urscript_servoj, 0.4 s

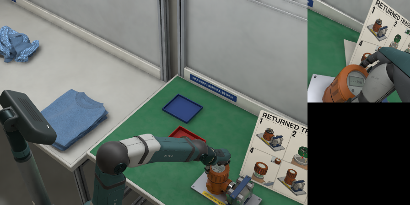R joints 16 3 123 16 12, 529 -116 147, 5 11 -99, 90 -44 0, 53, tips 11 2 125, 17 94 126, 6 45 63. Torso joints 611. Base. Camera -387 -685 1570, 51 49 -71, 66 -75 -5
servoj([0.2879, 0.0551, 2.1482, 0.2848, 0.2075])
rq_move(115)
set_thumb([0.011, 0.002, 0.125])
set_index([0.017, 0.094, 0.126])
set_middle([0.006, 0.045, 0.063])
set_torso([0.611])
set_base([0.000, 0.000, 0.0000])

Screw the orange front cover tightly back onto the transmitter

servoj([0.2867, 0.0557, 2.1474, 0.2852, 0.1969])
rq_move(156)
set_thumb([0.025, 0.037, 0.122])
set_index([0.016, 0.059, 0.124])
